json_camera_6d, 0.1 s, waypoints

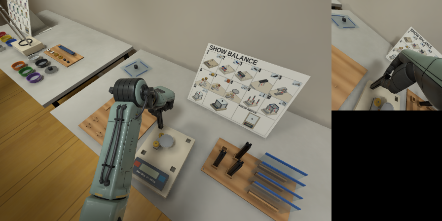R -25 4 641, 2 61 80, 57 -66 49, 0, tips 20 43 148, 22 70 149, 8 54 76, -14 52 67. Base. Camera 661, -3 -61 -79
{"arm": {"position": [-0.025, 0.004, 0.641], "rotation": [-0.824, -0.438, 0.359, 0.565, -0.665, 0.488], "gripper": 0.000, "thumb": [0.020, 0.043, 0.148], "index": [0.022, 0.070, 0.149], "middle": [0.008, 0.054, 0.076], "ring": [-0.014, 0.052, 0.067]}, "base": [0.000, 0.000, 0.000]}

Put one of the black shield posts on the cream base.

{"arm": {"position": [-0.025, 0.005, 0.642], "rotation": [-0.832, -0.426, 0.355, 0.553, -0.671, 0.494], "gripper": 0.000, "thumb": [0.020, 0.048, 0.146], "index": [0.023, 0.064, 0.147], "middle": [0.008, 0.054, 0.076], "ring": [-0.014, 0.051, 0.067]}, "base": [0.000, 0.000, 0.000]}
